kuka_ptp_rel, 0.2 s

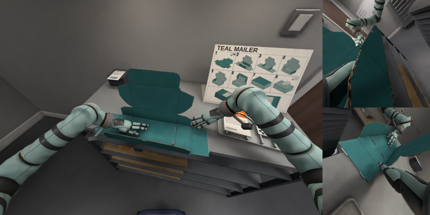R joints 47 54 -17 110 112 -106 -2, 501 -219 848, 10 -16 -98, 19 97 -14, 22, tips 47 87 62, 23 114 88, 4 129 86. L joints 42 54 -25 112 110 -78 -14, 477 141 815, 5 -16 -99, -18 97 -17, 25, tips 46 -88 62, 23 -120 81, 4 -130 84. Torso joints 155. Base. Head 0 31. Camera 207 -2 1268, 70 0 -71, 0 -100 0

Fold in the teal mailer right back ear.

R: PTP_REL {A1 -1.11, A2 0.89, A3 0.19, A4 2.47, A5 0.05, A6 0.54, A7 1.21}
R: GRIP(26.7)
R: SET_index({index_x -0.7, index_y 1.1, index_z -3.1})
L: PTP_REL {A1 0.06, A2 0.10, A3 0.02, A4 0.15, A5 0.07, A6 -0.03, A7 0.16}
L: GRIP(9.7)
L: SET_index({index_x -0.5, index_y 1.5, index_z 0.6})
L: SET_middle({middle_x 0.0, middle_y 2.1, middle_z 1.4})
